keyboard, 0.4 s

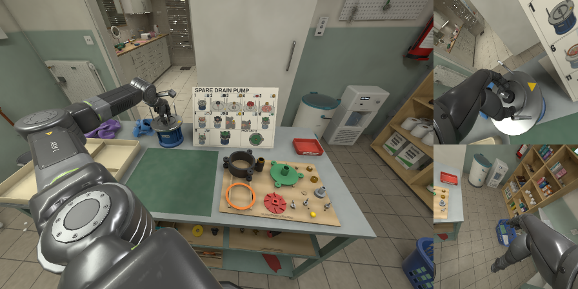R 500 116 -57, 0 100 0, 71 0 71, 96, tips 15 -12 123, 21 106 124, 4 106 125, -13 107 122, -28 104 102. L -264 425 691, 0 100 1, 0 1 -100, 46, tips 15 -15 124, 23 -75 125, 6 -76 125, -10 -40 62, -22 -40 55. Base. Head 45 40. Camera 565, -1 66 75, 100 2 0

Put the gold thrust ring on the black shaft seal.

L> d27 r63 s10 e2 x3 thumb 0 -3 0 middle 0 1 0 ring 0 0 1 little 1 1 1
